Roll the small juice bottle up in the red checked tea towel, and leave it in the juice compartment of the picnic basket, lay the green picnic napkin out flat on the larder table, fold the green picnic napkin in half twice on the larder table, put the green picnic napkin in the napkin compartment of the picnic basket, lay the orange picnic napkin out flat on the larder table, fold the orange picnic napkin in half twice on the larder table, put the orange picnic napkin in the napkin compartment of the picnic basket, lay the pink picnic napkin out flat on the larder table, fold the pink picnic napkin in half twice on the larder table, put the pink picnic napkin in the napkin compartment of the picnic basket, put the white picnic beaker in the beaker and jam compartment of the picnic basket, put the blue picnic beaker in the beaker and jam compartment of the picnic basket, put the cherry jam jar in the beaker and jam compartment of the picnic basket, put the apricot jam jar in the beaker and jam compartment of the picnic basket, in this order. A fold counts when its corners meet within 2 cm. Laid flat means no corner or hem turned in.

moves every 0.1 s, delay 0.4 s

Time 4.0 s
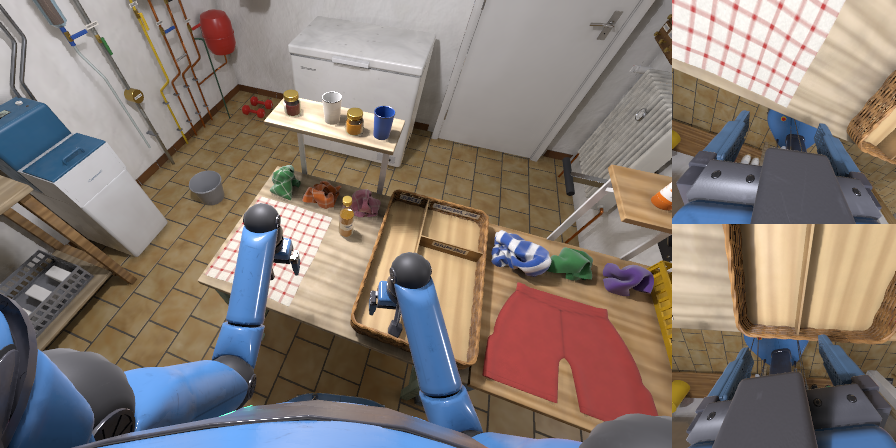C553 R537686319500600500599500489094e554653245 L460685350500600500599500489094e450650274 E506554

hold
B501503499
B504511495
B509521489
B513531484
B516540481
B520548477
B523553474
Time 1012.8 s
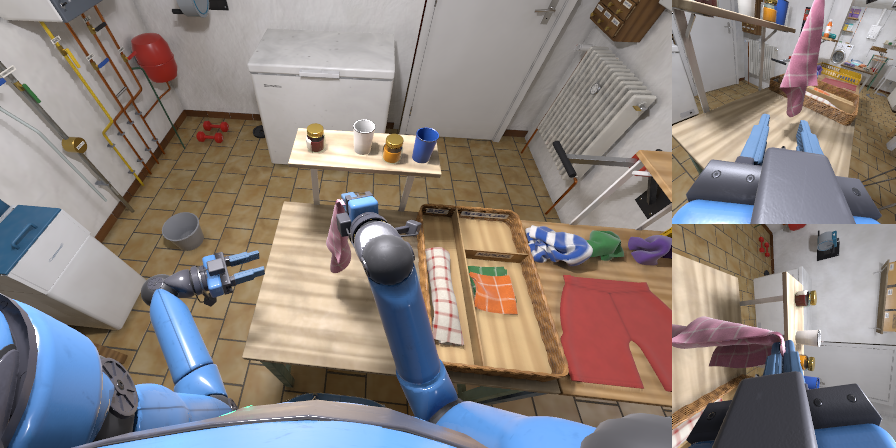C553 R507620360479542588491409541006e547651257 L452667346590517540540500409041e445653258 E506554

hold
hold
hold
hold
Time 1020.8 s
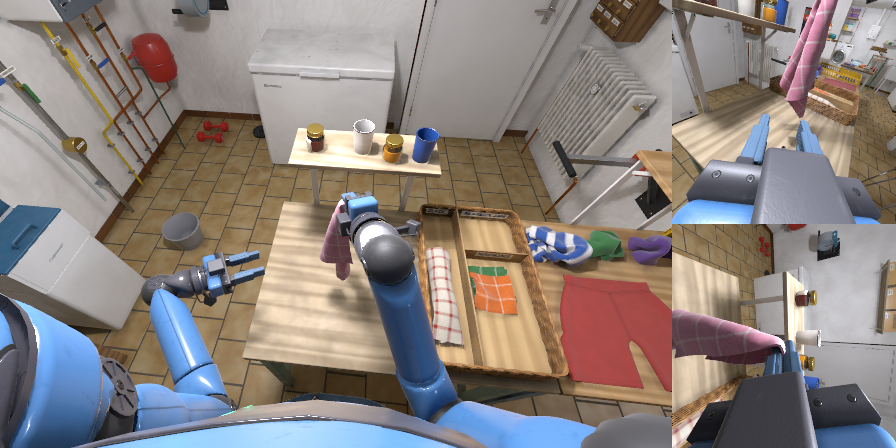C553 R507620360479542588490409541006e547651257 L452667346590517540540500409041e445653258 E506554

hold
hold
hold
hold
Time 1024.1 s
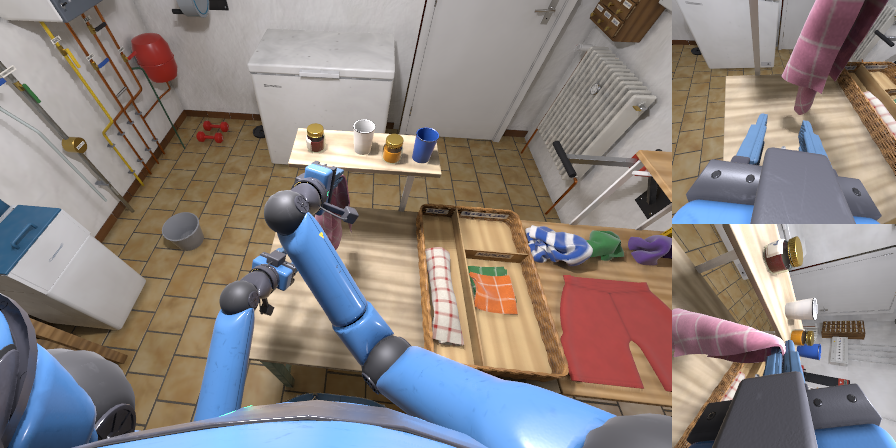C553 R502620380540542582518409538006e523639279 L474670355535553577591500458047e445649231 E506554

R499500504500508500500 L514497504504488499500
R499499504500508500500 L513497503504489499500
R498499504500508500500 L513498503505489499500
R498499504499508500500 L514498503505488500500
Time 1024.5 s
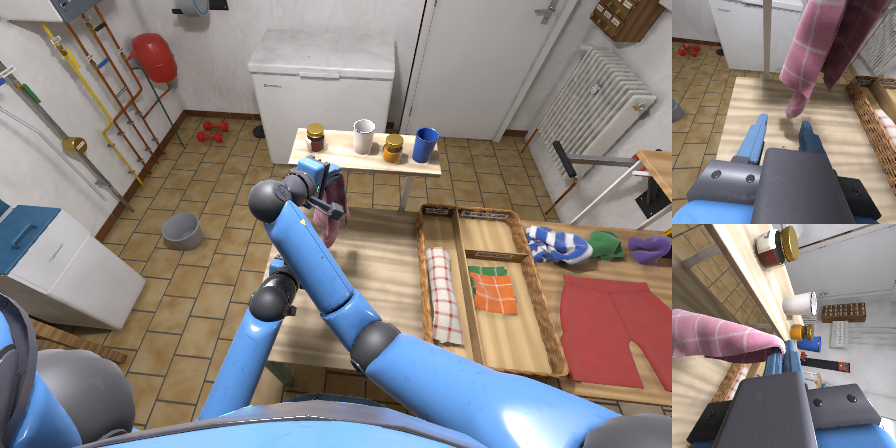C553 R501621382551542575524409535006e518634284 L481670356521550584597501475047e439650233 E506554

R499499504500508500500 L514498503505489500500
R499499504500508501500 L514497503504490499500
R499500503500506500500 L511497502503491499500
R499500502500504500500 L507498502503494499500
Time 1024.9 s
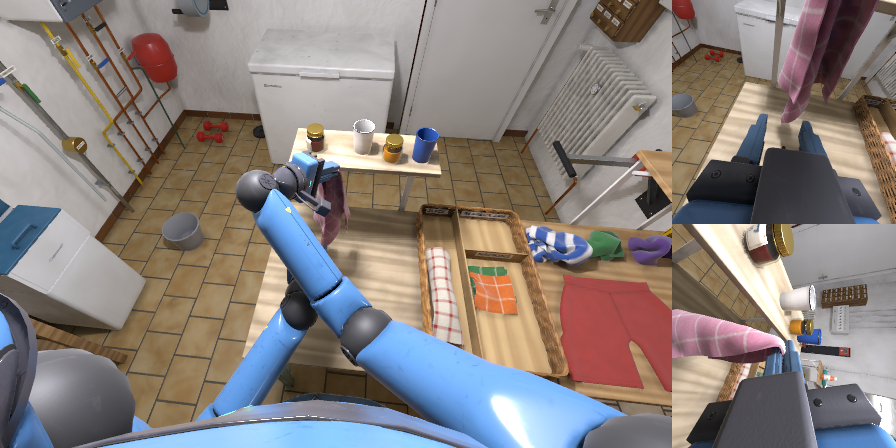C553 R500620384560542568528409532006e514629289 L487669358506544590600501493047e437651239 E506554

R500500500500503500500 L503499501502497500500
hold
hold
R499499500
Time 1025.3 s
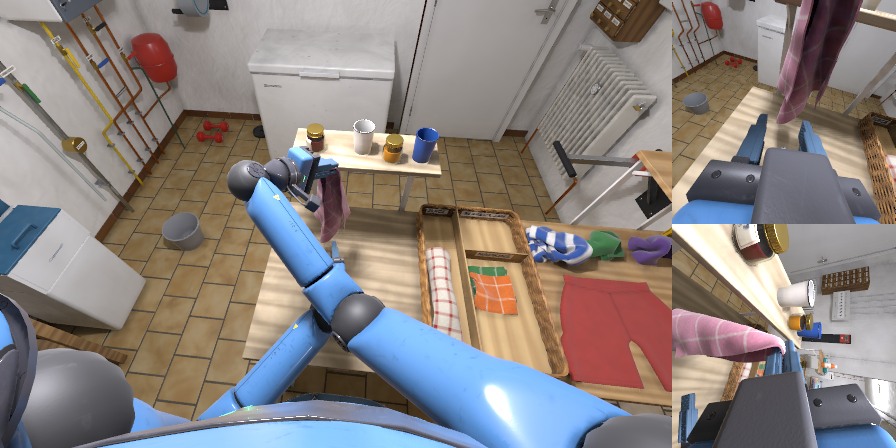C553 R500620386567542561531409529006e510623293 L492668359493538592600500508047e440652247 E506554

L501500500
hold
hold
hold
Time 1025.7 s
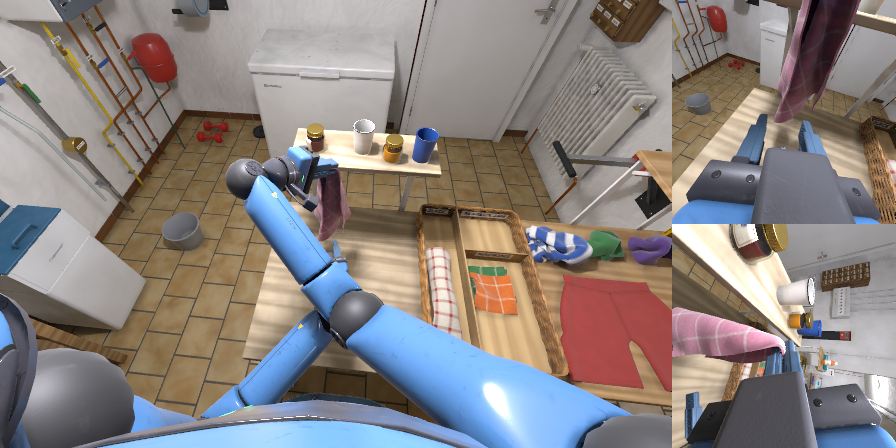C553 R500620386568542560532409528006e510622294 L493668359491537593600500509047e441652249 E506554

hold
hold
hold
hold
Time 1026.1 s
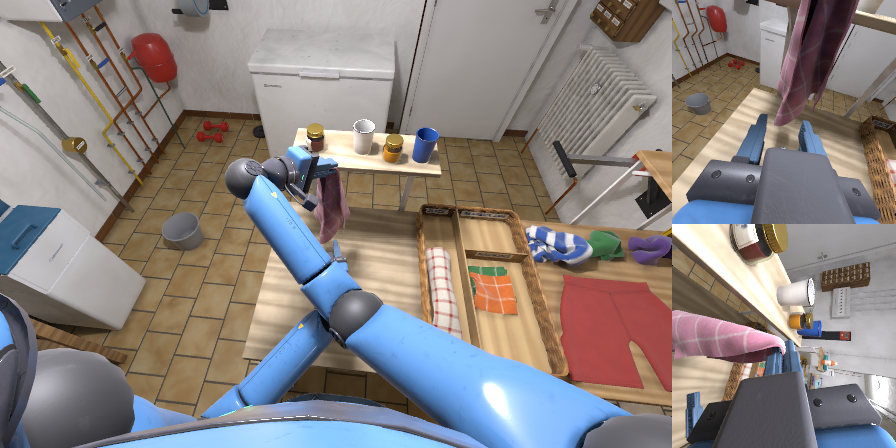C553 R500620386568542560532409528006e509622294 L493668359491537593600500509047e441652249 E506554

hold
hold
hold
hold
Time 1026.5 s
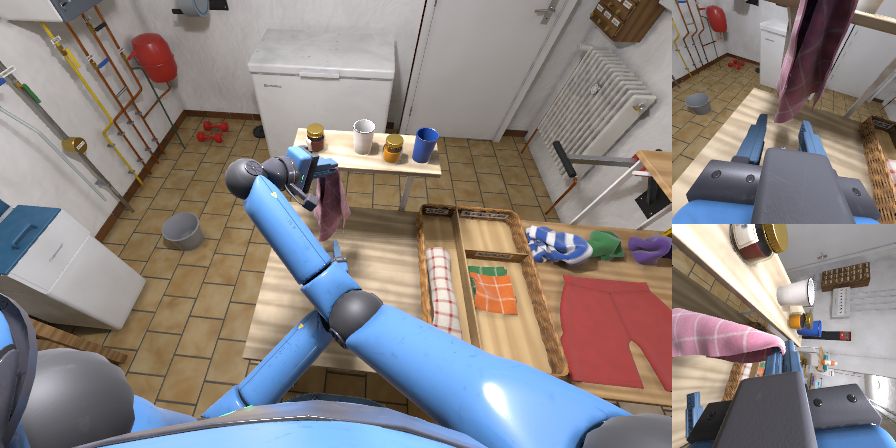C553 R500620386568542560532409528006e510622294 L493668359491537593600500509047e442652249 E506554

hold
hold
hold
hold
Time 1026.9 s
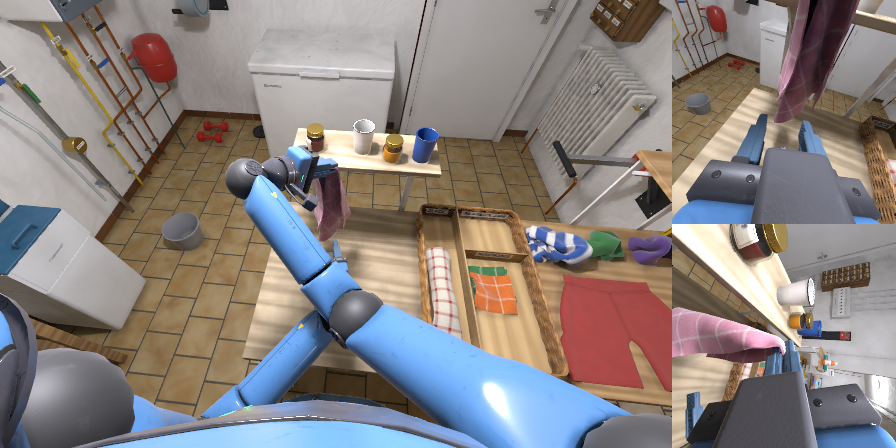C553 R500620386568542560532409528006e509622294 L493668359491537593600500509047e441652249 E506554

hold
hold
hold
hold
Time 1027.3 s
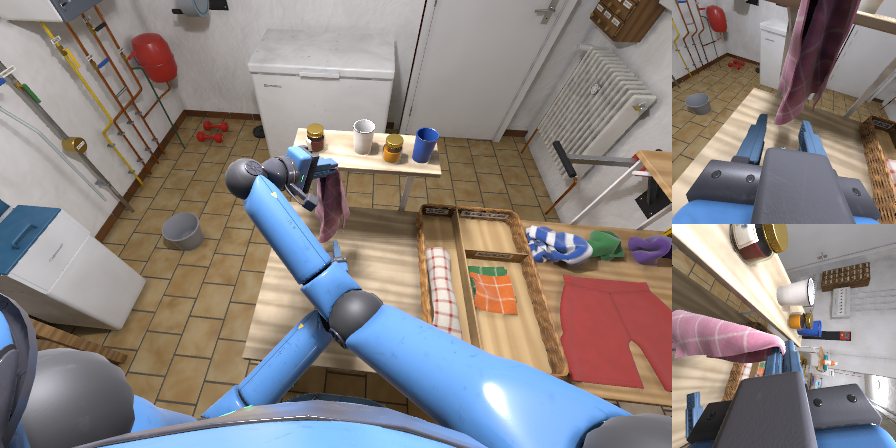C553 R500620386568542560532409528006e509622294 L493668359491537593600500509047e441652249 E506554

hold
hold
hold
hold
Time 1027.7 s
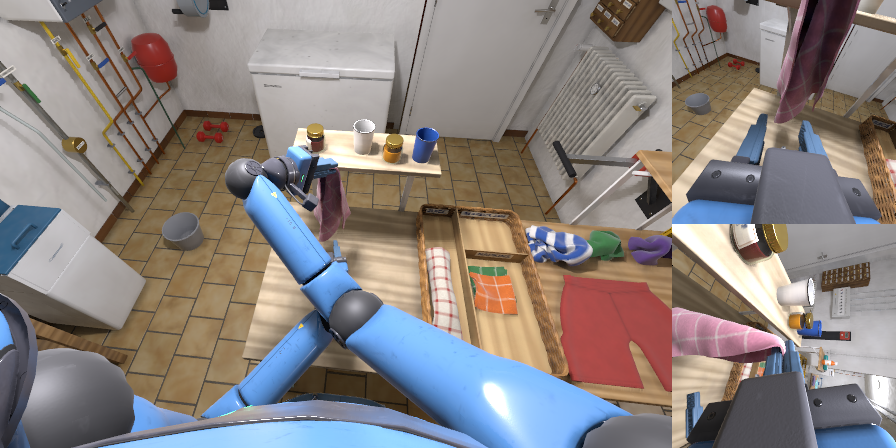C553 R500620386568542560532409528006e509622294 L493668359491537593600500509047e441652249 E506554

hold
hold
hold
hold
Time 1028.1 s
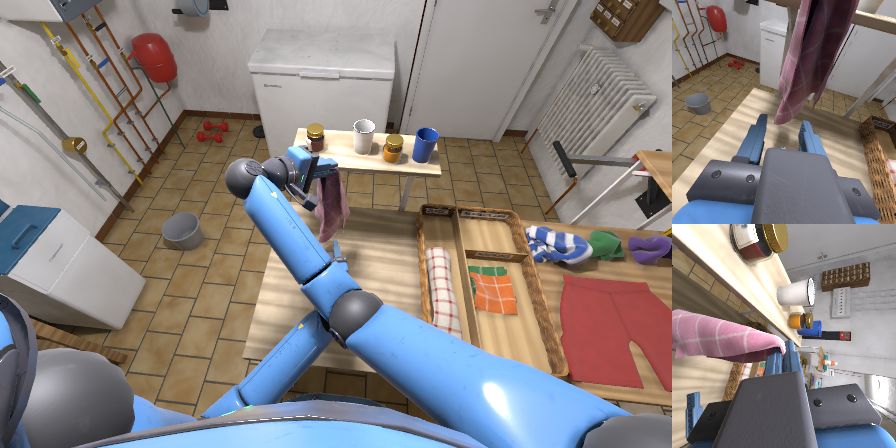C553 R500620386568542560532409528006e509622294 L493668359491537593600500509047e441652249 E506554

hold
hold
hold
hold
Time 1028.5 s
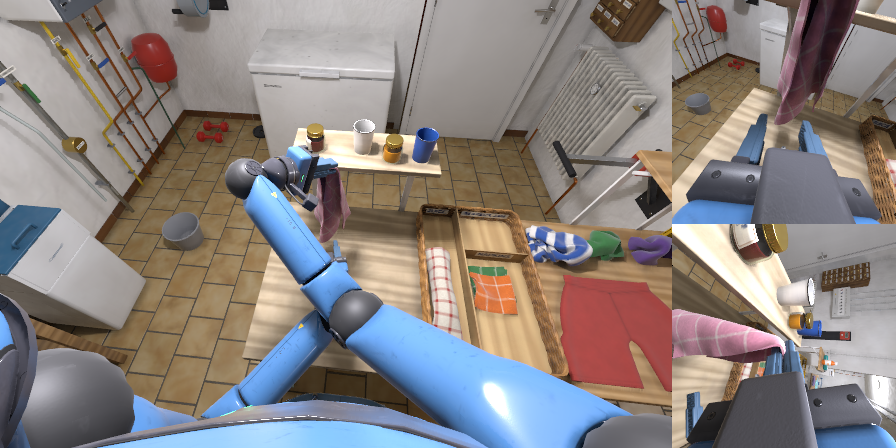C553 R500620386568542560532409528006e509622294 L493668359491537593600500509047e441652249 E506554

hold
hold
hold
hold
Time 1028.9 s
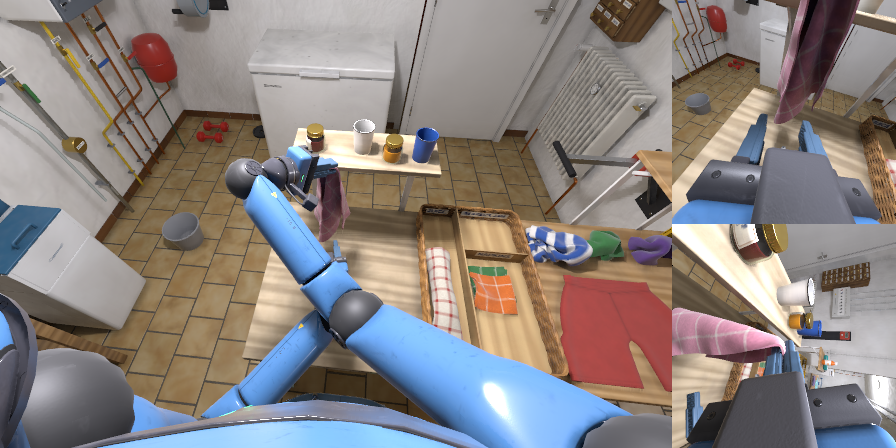C553 R500620386568542560532409528006e509622294 L493668359491537593600500509047e441652249 E506554

hold
hold
hold
hold
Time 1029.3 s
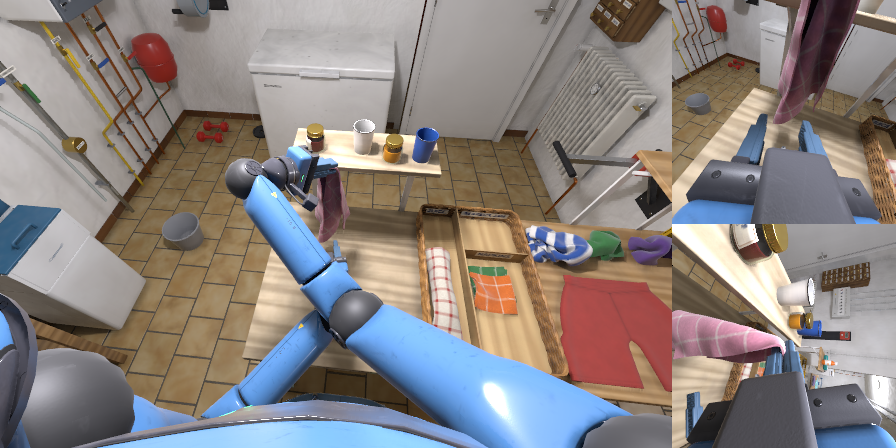C553 R500620386568542560532409528006e509622294 L493668359491537593600500509047e441652249 E506554

hold
hold
hold
hold
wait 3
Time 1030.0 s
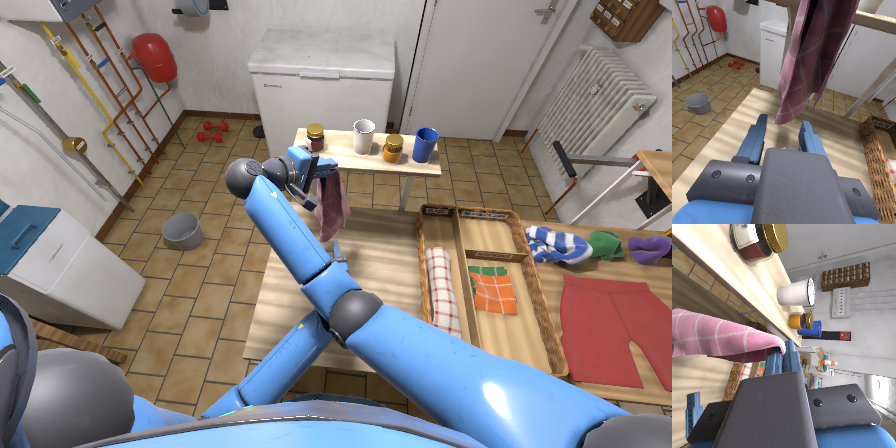C553 R500620386568542560532409528006e509622294 L493668359491537593600500509047e441652249 E506554

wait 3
L500500500500500500495
hold
L500500501
L499500505501499500497
L498501508502499500500
L498502512504499500500
L497501516505499501500
L497501518505499501500
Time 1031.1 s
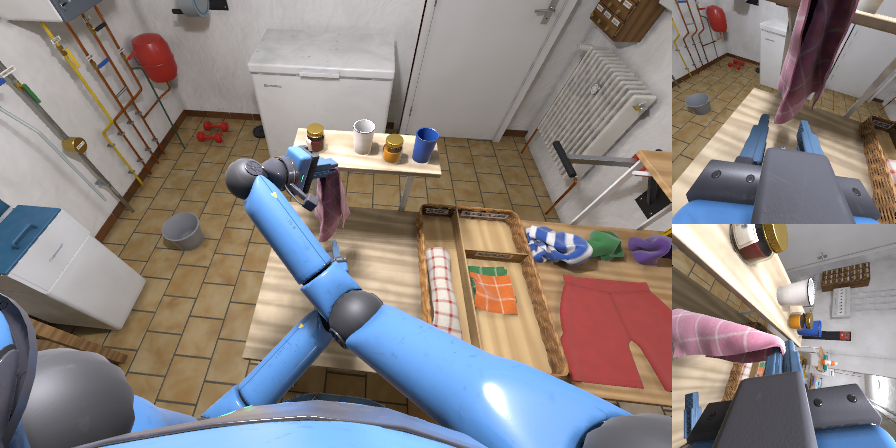C553 R500620386568542560532409528006e510622294 L493668360491537593600500510038e442652249 E506554

L496502519505499500500
L496502518505499500500
L497502516505499501500
L498503515504499501500
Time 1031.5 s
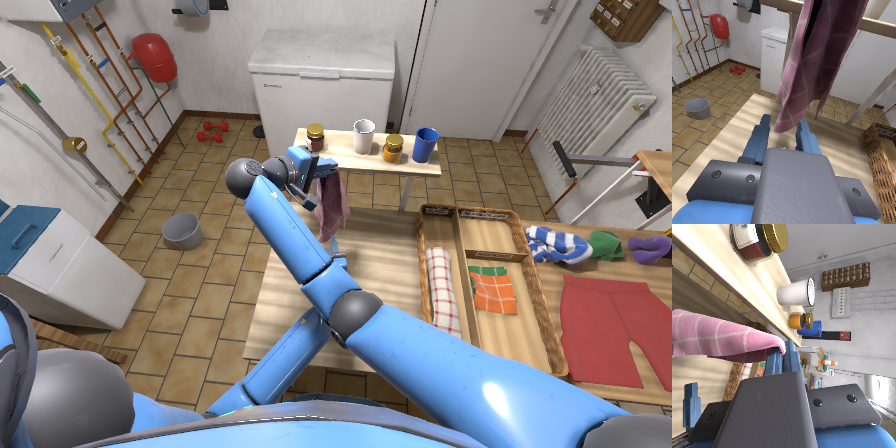C553 R500620386568542560532409528006e509622294 L492668365490532594599500511038e444652251 E506554

L499502514503499500500
L498502513503500500500
L498501512
L498502511502500501500
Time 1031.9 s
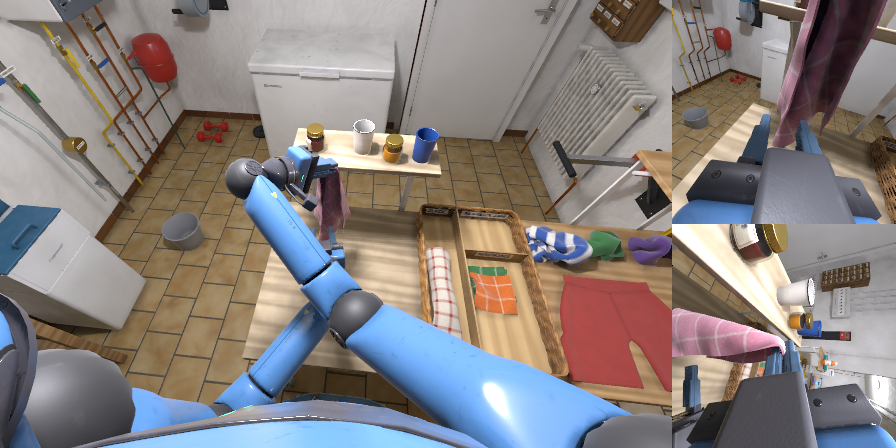C553 R500620386568542560532409528006e510622294 L490669373488524596599500513038e447653255 E506554

L499501510
L499501508502500500500
L499500505
L500500503
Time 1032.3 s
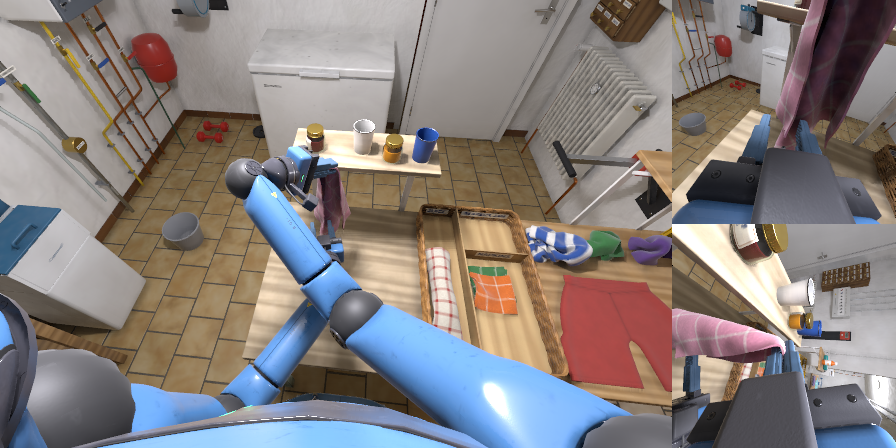C553 R500620386568542560532409528006e509622294 L490670380487520597599500513038e450652259 E506554

L500500501
hold
hold
hold
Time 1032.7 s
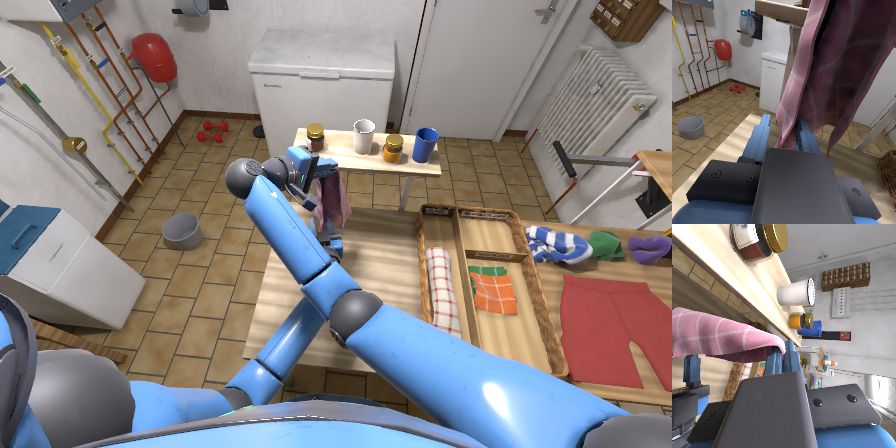C553 R500620386568542560532409528006e509622294 L489671383487518598599500513038e452652261 E506554

hold
hold
hold
hold
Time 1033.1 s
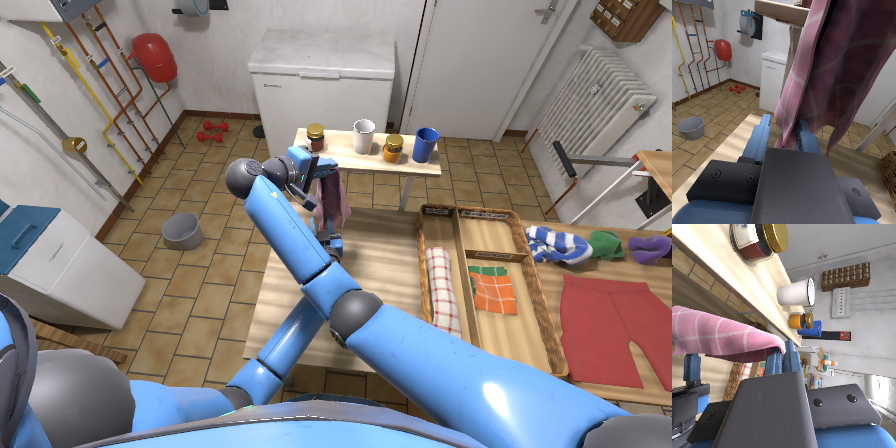C553 R500620386568542560532409528006e509622294 L489671383487518598599500513038e452652261 E506554

hold
hold
hold
hold
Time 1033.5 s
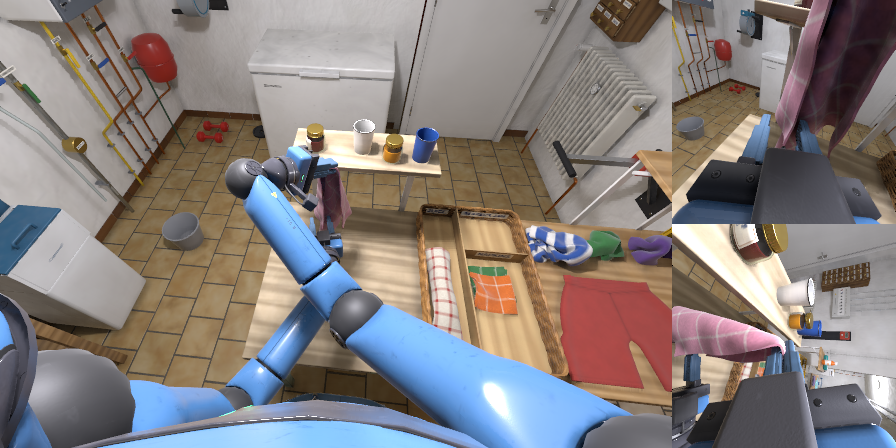C553 R500620386568542560532409528006e509622294 L489671383487518598599500513038e452652261 E506554

hold
hold
hold
hold
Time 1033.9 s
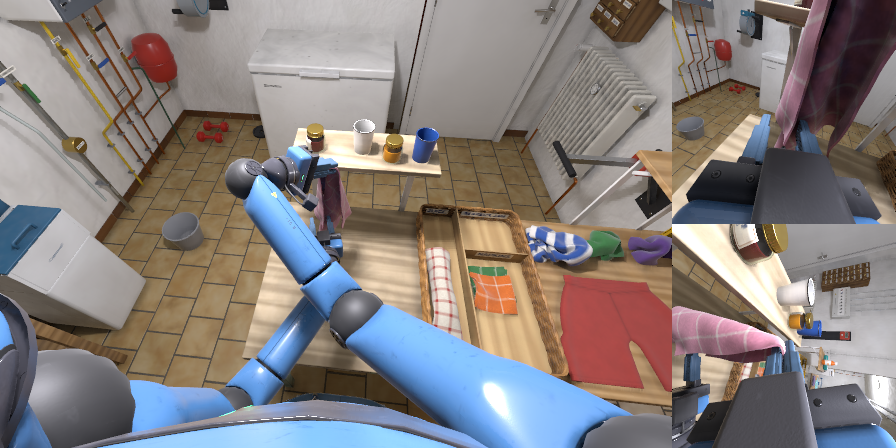C553 R500620386568542560532409528006e509622294 L489671383487518598599500513038e452652261 E506554

hold
hold
hold
hold
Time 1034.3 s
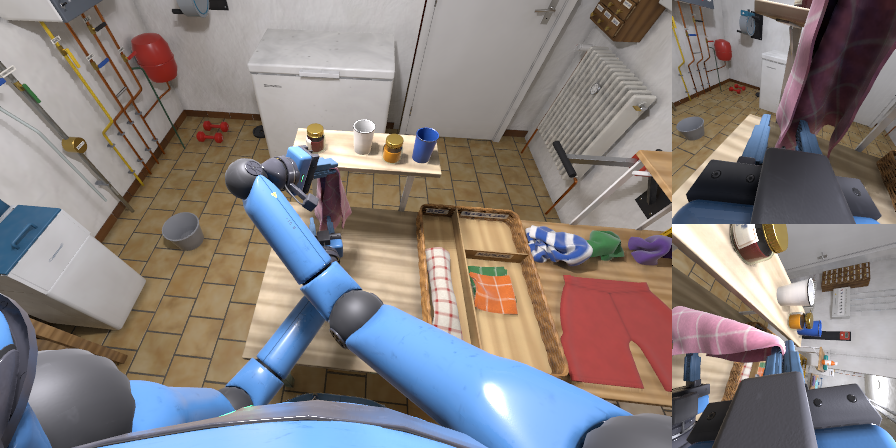C553 R500620386568542560532409528006e509622294 L489671383487518598599500513038e452652261 E506554

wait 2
L500499500500500500496
hold
L500500500
L500500500500500500496
hold
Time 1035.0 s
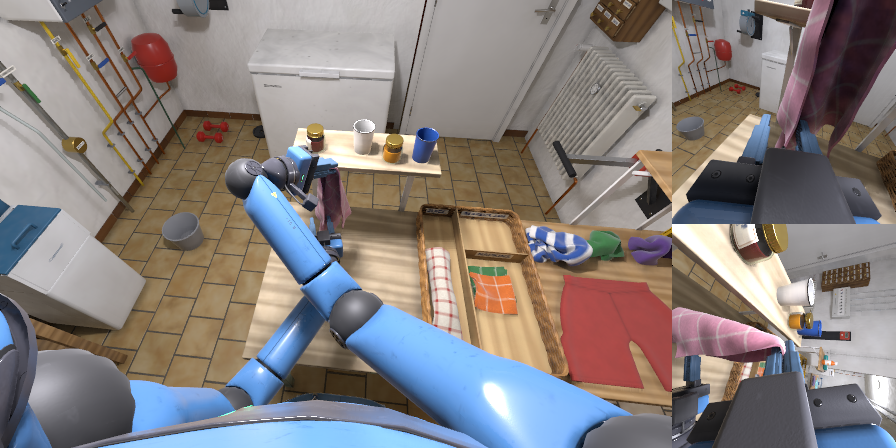C553 R500620386568542560532409528006e509622294 L489671383487518598599500513038e452652261 E506554

L500499500501500500496
hold
L500500500500500500496
hold
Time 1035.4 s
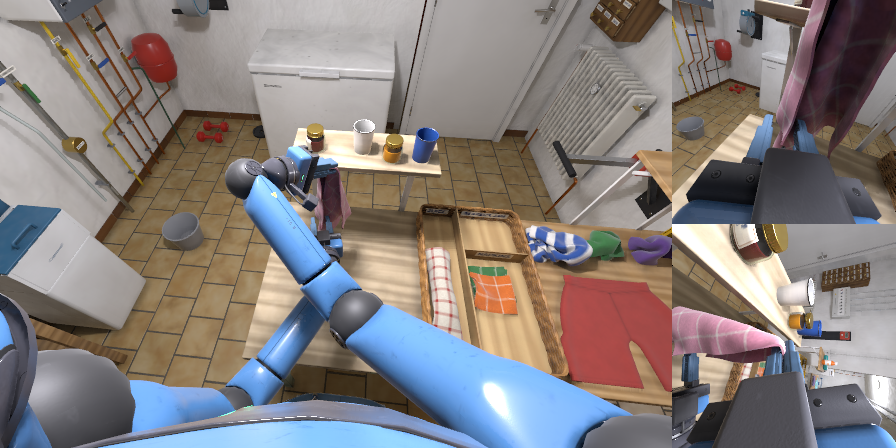C553 R500620386568542560532409528006e509622294 L489671383487518598599500513032e452652261 E506554

L500500500500500500496
hold
L500500499500500500496
hold
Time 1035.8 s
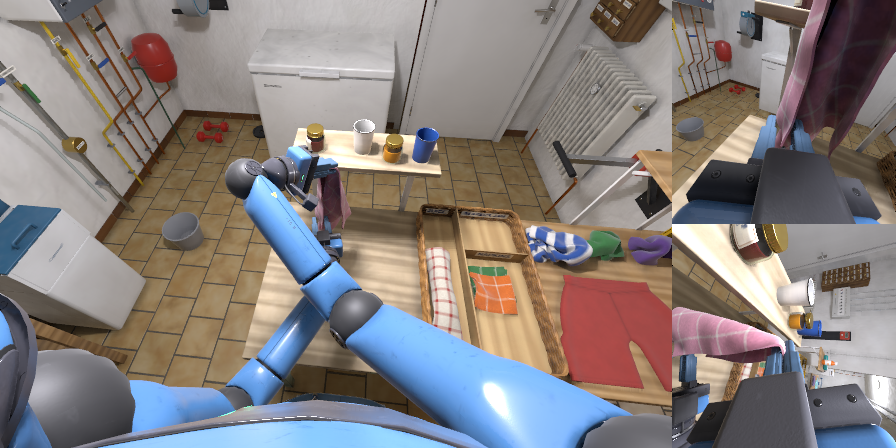C553 R500620386568542560532409528006e509622294 L489671383487517598599500513024e452652261 E506554

L500500500500500500496
hold
L500499500500500500497
hold
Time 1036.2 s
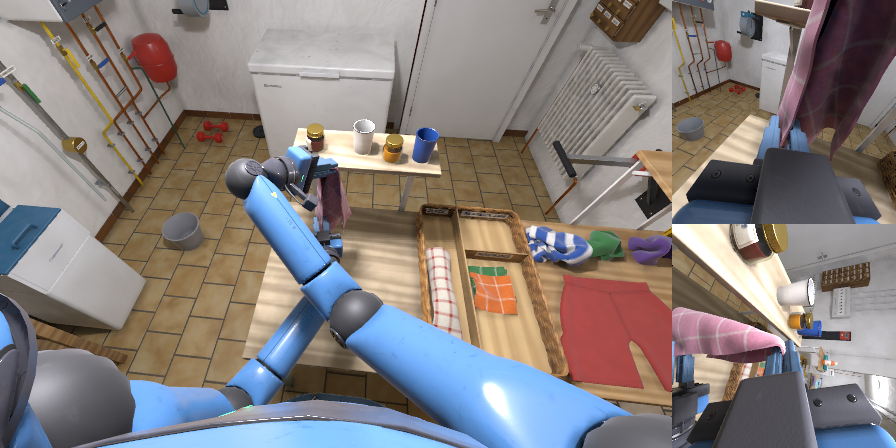C553 R500620386568542560532409528006e509622294 L489671383487517598599500513016e452652261 E506554

L500500499500500500497
hold
L501500500500500500497
hold
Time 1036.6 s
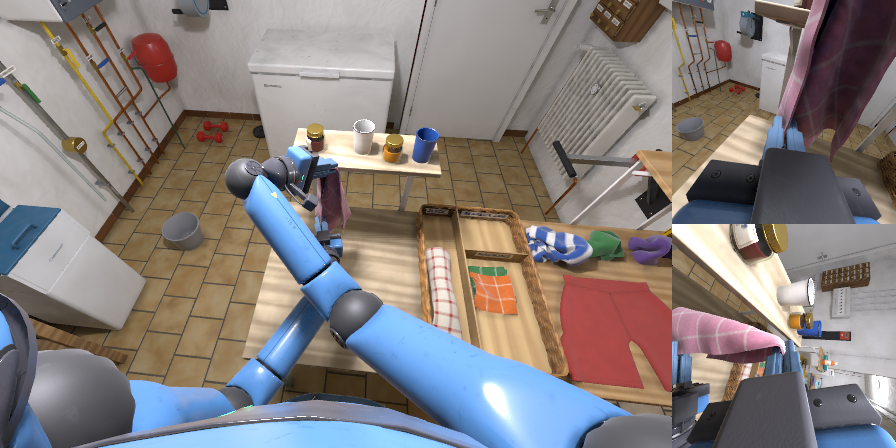C553 R500620386568542560532409528006e509622294 L489671383487517598599500513008e452652261 E506554

L500499500
L500499500500500500506
hold
hold
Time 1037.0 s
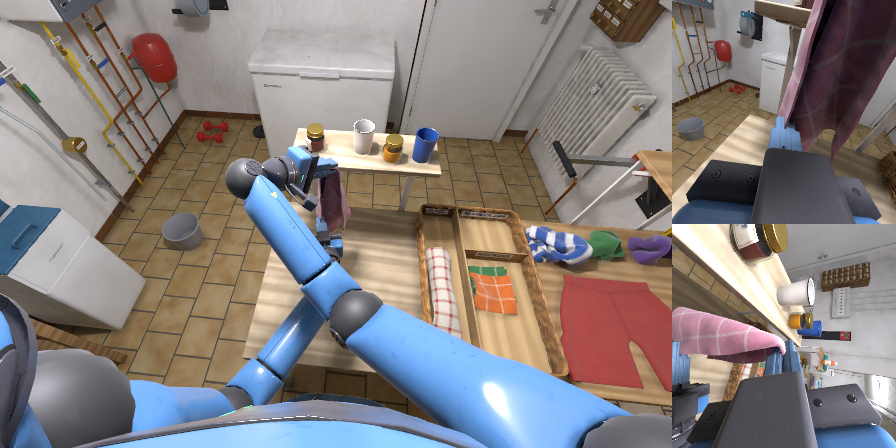C553 R500620386568542560532409528006e509622294 L489671383487517598599500513002e452652261 E506554

hold
hold
hold
hold
hold
